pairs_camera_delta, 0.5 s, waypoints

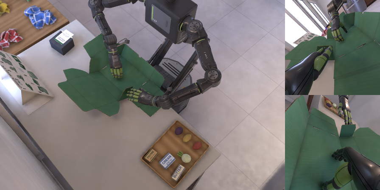R -157 -160 2065, -1 51 86, 28 83 -49, 84, tips 16 -5 124, 21 95 126, 4 94 124, -13 97 121, -28 97 106. L -1 41 1922, -27 37 89, 82 58 1, 29, tips 55 -104 74, 27 -144 96, 4 -152 103, -17 -145 97, -39 -121 87. Base. Camera 2506, 1 -50 -87

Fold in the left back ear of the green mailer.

R: position x=-1 y=+4 z=+15 rotation rx=-0.5 ry=+0.5 rz=-0.3 grip=-3 thumb thumb_x=+0 thumb_y=+3 thumb_z=+1 middle middle_x=+0 middle_y=+2 middle_z=+1 ring ring_x=+0 ring_y=+0 ring_z=+0 little little_x=+0 little_y=+1 little_z=+0 | L: position x=+93 y=+0 z=-17 rotation rx=+5.7 ry=+9.7 rz=-4.0 grip=+1 thumb thumb_x=+0 thumb_y=+0 thumb_z=+0 index index_x=+0 index_y=+0 index_z=+0 middle middle_x=+0 middle_y=+0 middle_z=+0 ring ring_x=+0 ring_y=+0 ring_z=+0 little little_x=-1 little_y=-2 little_z=-3 | base forward=+0 left=+0 turn_left=+0.0
